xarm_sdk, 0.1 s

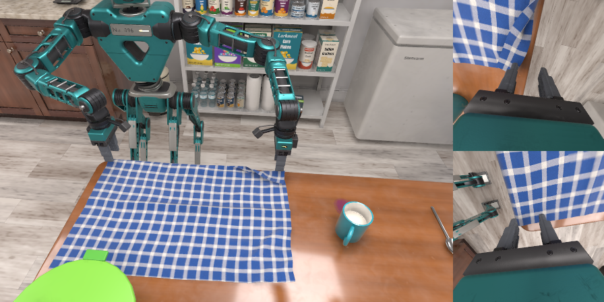R 484 -3 70, 2 1 -100, 100 1 2, 43. L 451 575 42, 8 0 -100, -100 0 -8, 44. Camera 1163 449 761, -72 -6 -69, -9 100 1
right.set_servo_cartesian([484.0, -2.9, 69.7, 178.9, -0.3, 90.4])
right.set_gripper_position(390)
left.set_servo_cartesian([451.1, 575.4, 41.8, -175.3, 0.2, -89.8])
left.set_gripper_position(396)

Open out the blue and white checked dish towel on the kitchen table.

right.set_servo_cartesian([457.2, -6.3, 77.5, 168.9, -1.0, 91.5])
right.set_gripper_position(473)
left.set_servo_cartesian([429.4, 576.6, 50.5, -167.3, -0.1, -89.8])
left.set_gripper_position(470)
